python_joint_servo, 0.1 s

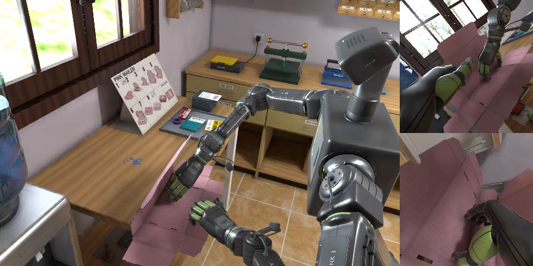R joints 74 35 -101 99 48 -29 -12, 516 -32 847, 51 -3 -86, 7 100 0, 70, tips 16 5 124, 21 89 126, 4 89 125, -12 90 122, -27 91 109. L joints 33 82 -78 140 -41 -29 100, 360 167 925, 47 -33 -82, -67 47 -58, 0, tips 65 -95 80, 23 -80 105, 5 -84 111, -13 -79 106, -31 -69 91. Torso joints 435. Base. Camera 219 821 1644, 22 -83 -52, -96 -29 5
right.servo_j([1.290, 0.606, -1.761, 1.730, 0.845, -0.509, -0.202])
right.gripper.move(0.070)
right.move_thumb(0.016, 0.005, 0.124)
right.move_index(0.021, 0.089, 0.126)
right.move_middle(0.004, 0.089, 0.125)
right.move_ring(-0.012, 0.090, 0.122)
right.move_little(-0.027, 0.091, 0.109)
left.servo_j([0.581, 1.424, -1.365, 2.450, -0.713, -0.512, 1.746])
left.gripper.move(0.000)
left.move_thumb(0.065, -0.095, 0.080)
left.move_index(0.023, -0.080, 0.105)
left.move_middle(0.005, -0.084, 0.111)
left.move_ring(-0.013, -0.079, 0.106)
left.move_little(-0.031, -0.069, 0.091)
torso.move(0.435)
base.move(0.000, 0.000, 0.000)

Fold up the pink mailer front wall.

right.servo_j([1.283, 0.594, -1.774, 1.702, 0.863, -0.486, -0.223])
right.move_thumb(0.016, 0.004, 0.124)
right.move_little(-0.027, 0.092, 0.108)
left.gripper.move(0.001)
left.move_middle(0.005, -0.085, 0.111)
